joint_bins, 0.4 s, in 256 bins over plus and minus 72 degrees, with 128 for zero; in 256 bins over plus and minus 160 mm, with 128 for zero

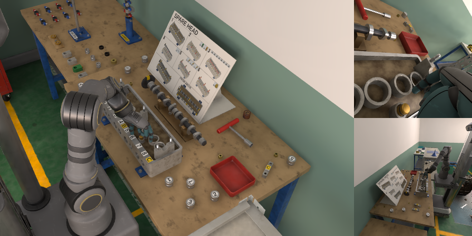R joints -2 8 49 123 -42 74 132, 333 163 114, 0 0 -100, 50 -86 0, 42, tips 13 2 105, 12 77 105, 5 36 62. Torso joints 487. Base. Camera -53 -627 1101, 39 58 -72, 84 -55 2

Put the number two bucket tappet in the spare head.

131 120 128 125 134 130 118 134 128 128 128 128 128 128 128 128 128 128 128 128 128
